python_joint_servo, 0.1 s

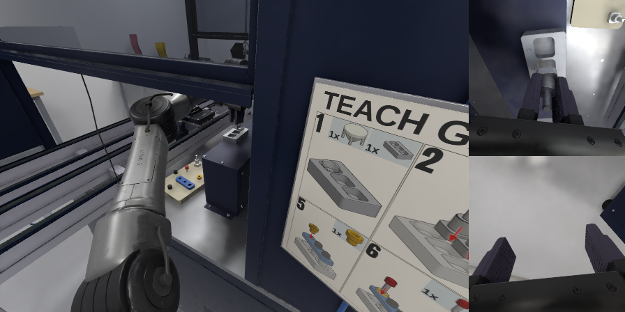R joints 9 36 -62 134 25 -104 71, 221 -130 629, 0 0 -100, 0 100 0, 94. L joints 32 107 -26 59 100 -103 0, 240 816 1068, 0 0 -100, -62 79 0, 18. Torso joints 206. Base. Head 85 33. Camera 168 89 1376, 7 84 -54, 100 -9 0
right.servo_j([0.161, 0.626, -1.076, 2.334, 0.442, -1.812, 1.247])
right.gripper.move(0.094)
left.servo_j([0.552, 1.875, -0.461, 1.030, 1.740, -1.797, -0.004])
left.gripper.move(0.018)
torso.move(0.206)
base.move(0.000, 0.000, 0.000)
head.move(1.483, 0.575)

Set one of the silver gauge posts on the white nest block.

left.servo_j([0.571, 1.873, -0.487, 1.039, 1.741, -1.787, 0.000])
left.gripper.move(0.000)
